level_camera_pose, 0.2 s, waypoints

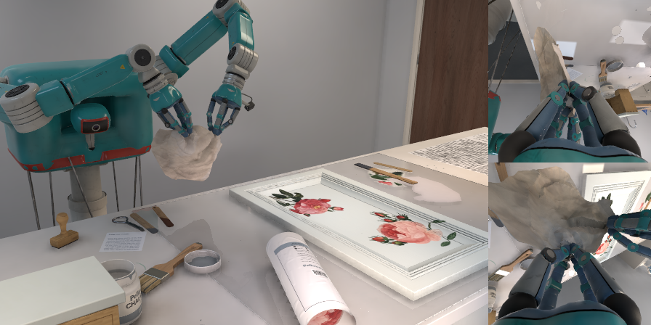R -154 322 1290, 49 87 7, 85 -46 -26, 1, tips 0 -5 124, 6 0 127, 0 9 126, -8 0 128. L -75 337 1355, -34 86 -38, 94 31 -14, 1, tips 0 6 126, 8 0 128, 0 -9 126, -6 0 126. Camera 566, 0 30 95, 100 -1 0
R462581573549587507585454474001t500500500i500500500m500500500r500500500 L481584589466586462594531486001t500500500i500500500m500500500r500500500

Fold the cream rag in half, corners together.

R462581573549587507585453478000t500509495i483500491m500484490r518500490 L481583589468588466595529484000t500489494i482500492m500515492r514500493
